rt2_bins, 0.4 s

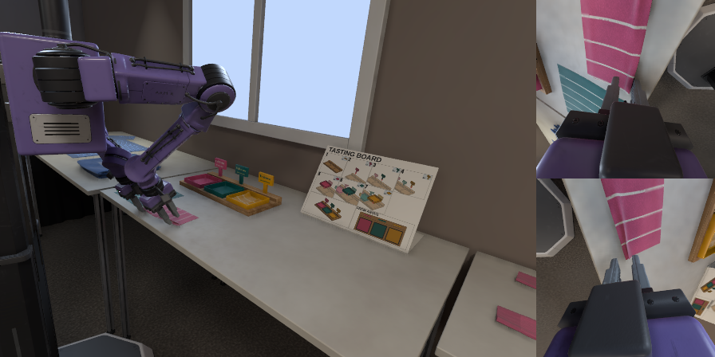R 308 -28 39, 44 17 -88, 82 33 47, 24. L 252 144 21, 39 16 -91, -84 -34 -42, 24. Base. Camera 87 -959 473, 51 81 -29, 85 -51 8

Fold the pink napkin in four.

0 135 118 146 113 166 126 190 126 128 127 111 169 126 170 128 128 128
